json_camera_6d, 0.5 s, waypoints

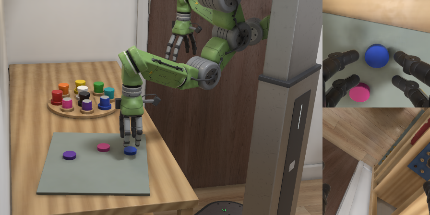R 84 -222 2256, -5 92 39, -60 28 -75, 126, tips 18 -74 147, 18 74 147, -18 74 147, -18 -74 147. L -98 95 1683, -6 92 39, 22 39 -89, 43, tips 18 29 147, 18 -30 146, -18 -30 146, -18 30 146. Base. Camera 802, 5 -92 -39
{"right": {"position": [0.084, -0.222, 2.256], "rotation": [0.798, 0.269, -0.539, -0.600, 0.281, -0.749], "gripper": 0.126, "thumb": [0.018, -0.074, 0.147], "index": [0.018, 0.074, 0.147], "middle": [-0.018, 0.074, 0.147], "ring": [-0.018, -0.074, 0.147]}, "left": {"position": [-0.098, 0.095, 1.683], "rotation": [0.975, -0.035, 0.220, 0.216, 0.394, -0.894], "gripper": 0.043, "thumb": [0.018, 0.029, 0.147], "index": [0.018, -0.030, 0.146], "middle": [-0.018, -0.030, 0.146], "ring": [-0.018, 0.030, 0.146]}, "base": [0.000, 0.000, 0.000]}

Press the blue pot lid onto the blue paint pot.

{"right": {"position": [0.084, -0.222, 2.256], "rotation": [0.798, 0.269, -0.539, -0.600, 0.280, -0.749], "gripper": 0.126, "thumb": [0.018, -0.074, 0.147], "index": [0.018, 0.074, 0.147], "middle": [-0.018, 0.074, 0.147], "ring": [-0.018, -0.074, 0.147]}, "left": {"position": [-0.097, 0.116, 1.691], "rotation": [0.975, -0.035, 0.219, 0.215, 0.391, -0.895], "gripper": 0.039, "thumb": [0.018, 0.027, 0.147], "index": [0.018, -0.027, 0.146], "middle": [-0.018, -0.027, 0.146], "ring": [-0.018, 0.027, 0.146]}, "base": [0.000, 0.000, 0.000]}
